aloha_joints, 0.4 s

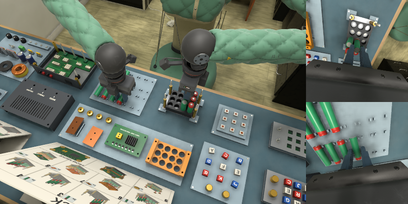R joints 110 30 -112 100 -75 75 -115, 782 -57 18, 0 1 -100, 0 100 1, 23. L joints 100 46 -91 111 98 -93 155, 723 171 89, 1 0 -100, -100 0 -1, 17. Torso joints 456. Base. Camera 1134 222 698, -47 -21 -86, -38 93 -1
[1.745, 0.804, -1.585, 1.933, 1.709, -1.622, 2.708, 0.15, 1.914, 0.524, -1.961, 1.746, -1.313, 1.305, -2.015, 0.21, 0.456, 0.000, 0.000, 0.000]

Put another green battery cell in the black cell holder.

[1.745, 0.804, -1.584, 1.933, 1.709, -1.622, 2.708, 0.00, 1.910, 0.524, -1.962, 1.746, -1.317, 1.302, -2.014, 0.21, 0.456, 0.000, 0.000, 0.000]
